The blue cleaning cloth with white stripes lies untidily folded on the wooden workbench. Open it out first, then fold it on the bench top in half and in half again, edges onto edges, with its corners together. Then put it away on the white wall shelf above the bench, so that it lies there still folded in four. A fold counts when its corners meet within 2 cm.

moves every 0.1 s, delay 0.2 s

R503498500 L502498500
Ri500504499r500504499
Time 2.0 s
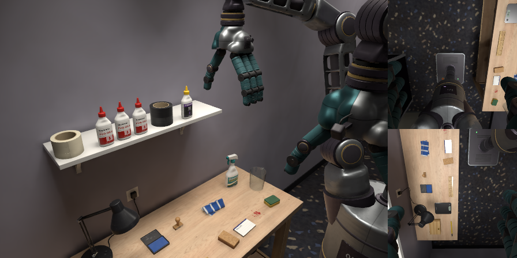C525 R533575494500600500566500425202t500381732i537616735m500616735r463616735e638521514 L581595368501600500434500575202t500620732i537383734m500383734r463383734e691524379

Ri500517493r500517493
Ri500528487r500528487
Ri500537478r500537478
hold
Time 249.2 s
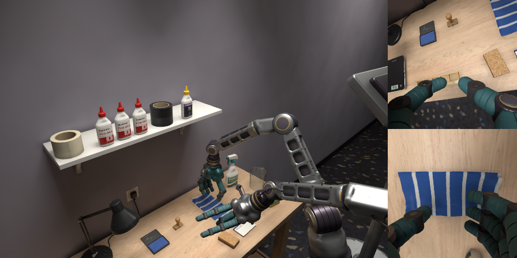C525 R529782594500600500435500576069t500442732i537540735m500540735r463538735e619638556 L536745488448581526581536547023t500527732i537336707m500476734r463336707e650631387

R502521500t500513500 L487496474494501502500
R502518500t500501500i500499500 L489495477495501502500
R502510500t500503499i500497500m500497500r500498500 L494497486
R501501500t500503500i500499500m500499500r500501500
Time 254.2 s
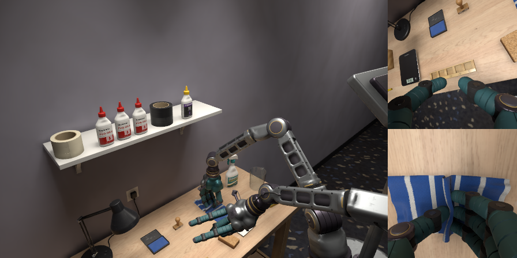C525 R528801594500600500435500576002t500480732i537508734m500510735r463505734e615649566 L529744475447582519581543541023t500527732i537336707m500476734r463336707e649633383

Rt500508498i500500499m500495499r500497499
Ri500499499
hold
hold
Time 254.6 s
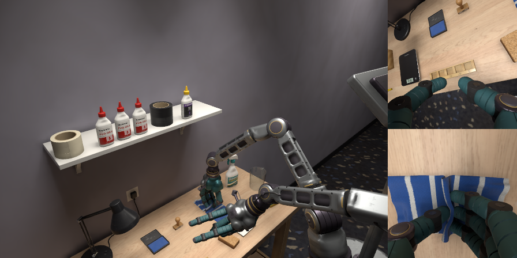C525 R528801594500600500435500576001t500482731i537507733m500511735r463503734e615649566 L529744475447582519581543541023t500527732i537336707m500476734r463336707e649633383

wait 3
R503489500e499496496
R503475500e502489490
R501464501e505485487
R499460502500500501500i500499500
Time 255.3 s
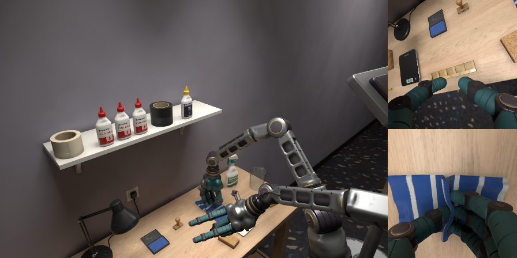C525 R529799594500600500435500576001t500483731i537507733m500512735r463502733e615648565 L529744475447582519581543540023t500527732i537336707m500476734r463336707e649633383

R495456507501500501500
R493452511502500501500
R490450513502500502500
R491453513503500503500
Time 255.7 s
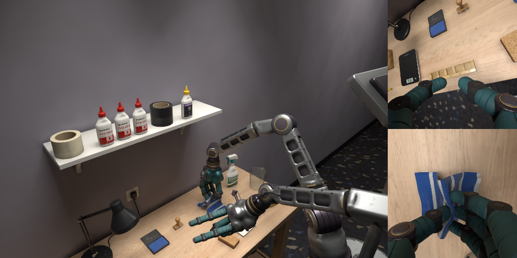C525 R527783596498600502435497576001t500483731i537506733m500512736r463502733e618640558 L529744475447582519581543541023t500527732i537336707m500476734r463336707e649633383

R495467509505500504500
R500485502507500505500
R508507492507500506500e500482473
R514521484507500507500
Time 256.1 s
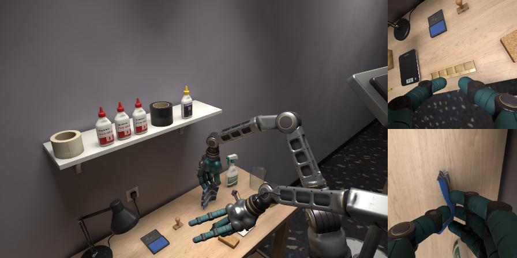C525 R523767600493599508436490576001t500483731i537506733m500512736r463502733e620633550 L529744475447582519581543541023t500527732i537336707m500476734r463336707e649633383

R519526479507500506500
R521525478507500506500
R521525477506500505500
R521525477506500505500
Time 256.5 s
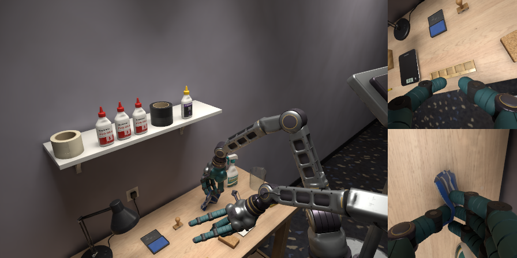C525 R528777594485597518437477574001t500483731i537506733m500512736r463502733e620625537 L529744475447582519581543541023t500527732i537336707m500476734r463336707e649633383

R520523478505500504500
R519519479503500502500
R518516480501500501500m500493497
R517514481
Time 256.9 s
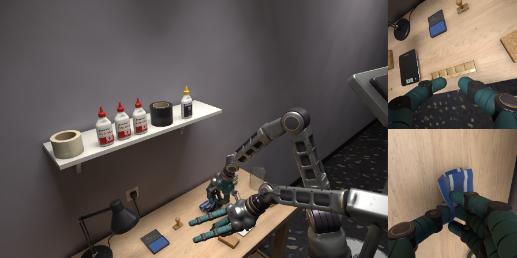C525 R536788586478594526439466572001t500483731i537506733m500512736r463502733e619621527 L529744475447582519581543541023t500527732i537336707m500476734r463336707e649633383

R517514482
R516514482
R517515483500500500500
R515514483
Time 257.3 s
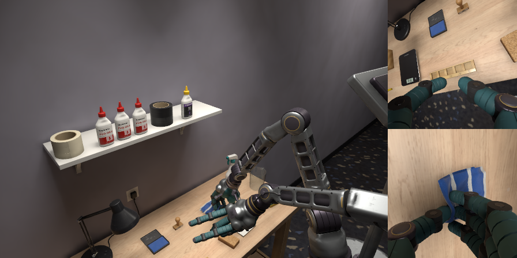C525 R542794578477593527440464571001t500483731i537506733m500512735r463502733e618620525 L529744475447582519581543541023t500527732i537336707m500476734r463336707e649633383

R510508488e501504511
hold
hold
hold
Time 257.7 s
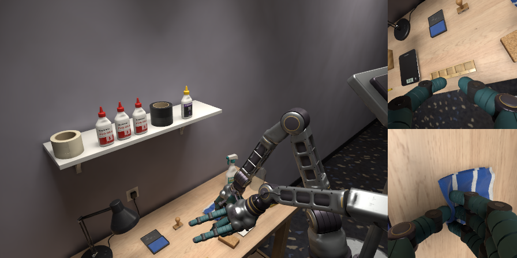C525 R547799572476593527440464571001t500483731i537506733m500512735r463502733e618621525 L529744475447582519581543541023t500527732i537336707m500476734r463336707e649633383

hold
hold
hold
hold
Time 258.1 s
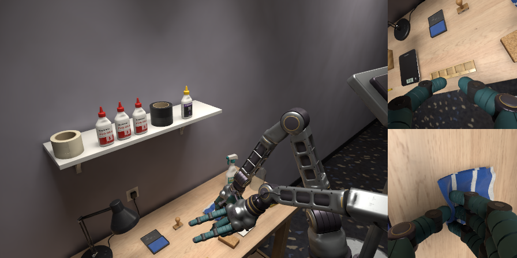C525 R547800572477593527440464571001t500483731i537506733m500512735r463502733e618621526 L529744475447582519581543541023t500527732i537336707m500476734r463336707e649633383

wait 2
Rt500504498i500502500m500495498r500503500
Rt500499500i500508501m500502499r500510501
Rt500495500i500513501m500507499r500517501
Rt500494500i500512501m500508499r500515501
Rt500494501i500508501
Rt500497500m500503500
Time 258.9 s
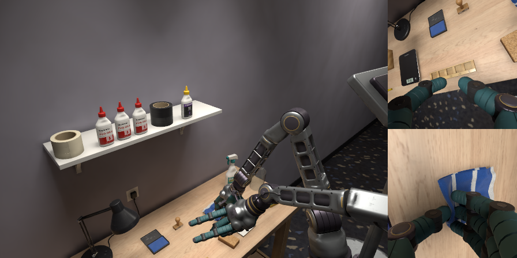C525 R547800572477593527440464571003t500482731i537512734m500514735r463510734e618621526 L529744475447582519581543541023t500527732i537336707m500476734r463336707e649633383

Rr500502500
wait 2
R501499500t500501500i500499500m500499500r500499500
R501500500t500504500i500495500m500495500r500496500
hold
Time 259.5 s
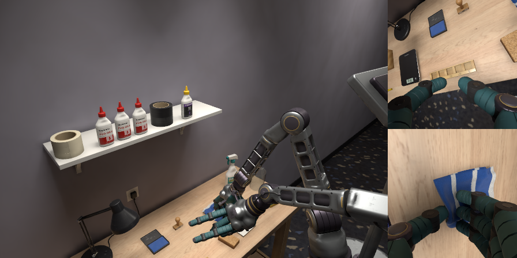C525 R547800572477593527440464571015t500477731i537519734m500520734r463520734e618621526 L529744475447582519581543541023t500527732i537336707m500476734r463336707e649633383

Ri500495500m500495500r500495500
Rt500504500i500495500m500495500r500495500
Ri500495500m500495500r500495500
Rt500504500i500495500m500495500r500495500
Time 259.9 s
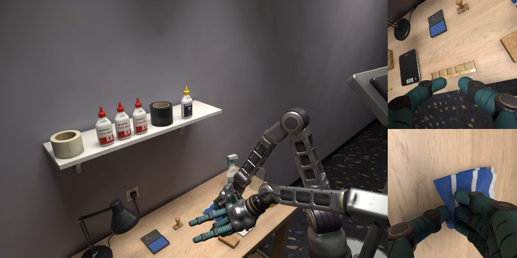C525 R547800572477593527440464571007t500480731i537515734m500516734r463516734e618621527 L529744475447582519581543541023t500527732i537336707m500476734r463336707e649633383

Rt500504500i500495500m500495500r500495500
Rt500504500i500495500m500494500r500495500
Rt500505500i500495500m500493499r500495500
Rt500502499i500499500m500496498r500499500
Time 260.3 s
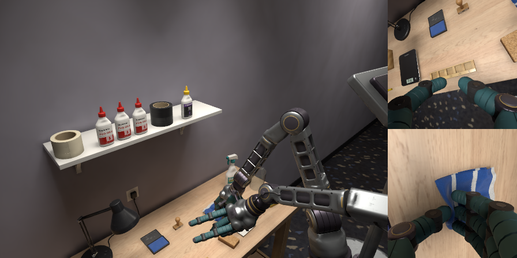C525 R547800572477593527440464571001t500483732i537509735m500512735r463511735e618621527 L529744475447582519581543541023t500527732i537336707m500476734r463336707e649633383

Rt500506497i500498499m500494497r500498499
Rt500509497i500497499m500492497r500497499
Rt500510496
Ri500497499m500491497r500497499
hold
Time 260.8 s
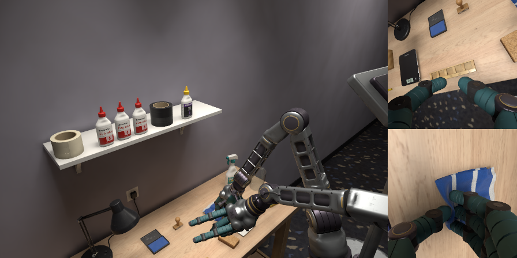C525 R547800572477593527440464571001t500483732i537505734m500512736r463506734e618621527 L529744475447582519581543541023t500527732i537336707m500476734r463336707e649633383

hold
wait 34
R500490502 L501499502505503499500
R498482505 L501500505510507498500
R497479505 L500501504512508498500
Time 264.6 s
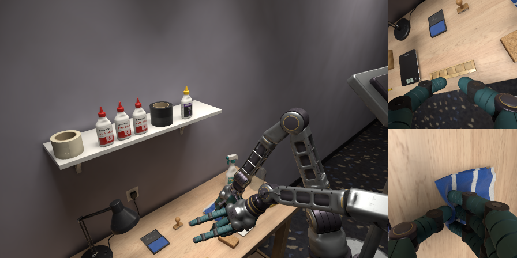C525 R547800572477594527439465571001t500484732i537503733m500513736r463504733e618621527 L529744475447582520581543540023t500527732i537336707m500476734r463336707e649633383

R497481504 L499500505512508498500
R497482506 L499500507512508498500
R497480506 L500501507512508497500
R497477505 L500502507514509497500
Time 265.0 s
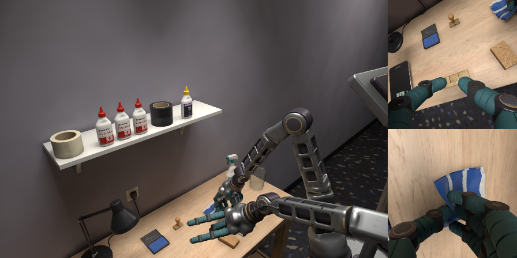C525 R545793575477593527440464571001t500484732i537502733m500513736r463504733e617619519 L529745478452579538586534537023t500527732i537336707m500476734r463336707e646640371

R497471505 L499501508516510497500
R498465506e504493474 L498502508517511497500
R498461506e503493470 L498502509518511497500
R498460505e503494469 L498502509518511497500
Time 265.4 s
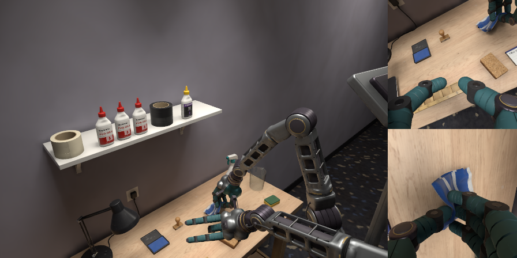C525 R543783577477593527440464571000t500484732i537502733m500513736r463504733e618616511 L528745482462572557592524531023t500527732i537336707m500476734r463336707e638656355

R499461504e501496469 L498502510518511496500
R500460504e499497468 L499503510518511496500
R500461502e497498465 L499503510518511497500
R501461497501500500500e496500461 L499503511518510497500
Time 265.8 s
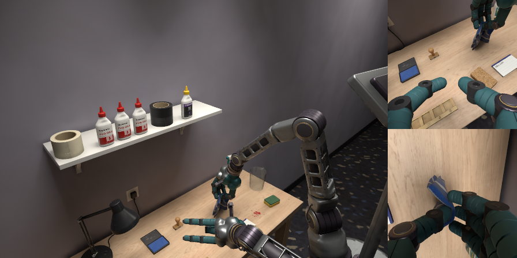C525 R541767579476593527440464571000t500484732i537502733m500513736r463504733e620613496 L527746487476558578597513520023t500527732i537336707m500476734r463336707e628686341

R503462493502500501500e498501458 L498503511517510497500
R505463489502500502500e500502454 L499503511517510496500
R506465485503500502500e502504454 L499503512517510496500
R507466484503500501500e506504457 L499504513517510496500
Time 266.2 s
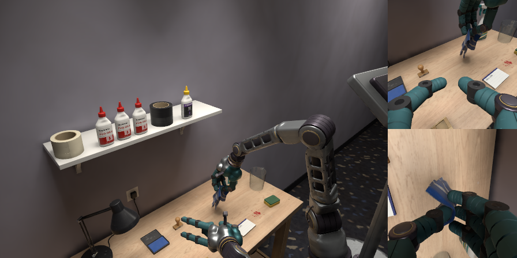C525 R541751577475592529440462570000t500484732i537502733m500513736r463504733e621612479 L527747492491540591600506507023t500527732i537336707m500476734r463336707e620718340

R506465483502500501500 L499504513517510497500
R507466483502500501500 L499504513517510497500
R507466483502500501500 L500503514517510496500
R508466483502500501500e502512459 L500503514516510496500e485531547
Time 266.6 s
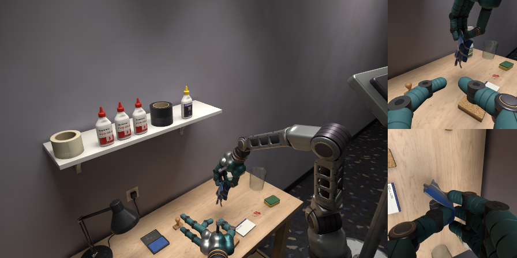C525 R542737570471590532441456568000t500484732i537502733m500513736r463504733e625613460 L526748496508517598600501492023t500527732i537336707m500476734r463336707e614742350

R506472486502500501500e491515460 L500503512513508497500e487518540
R504485493e487511477 L500501507507504498500e493508523
Le498502507
hold
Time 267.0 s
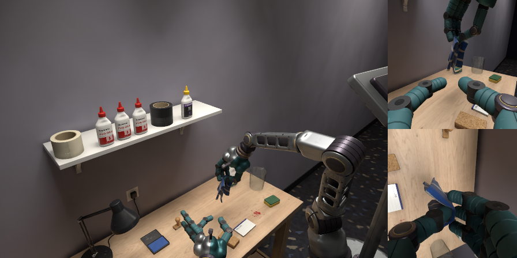C525 R543724563468588536442452566000t500484732i537502733m500513736r463504733e629618443 L525749501521497598598500478023t500527732i537336707m500476734r463336707e608755368

hold
hold
hold
R503499499 L501499500
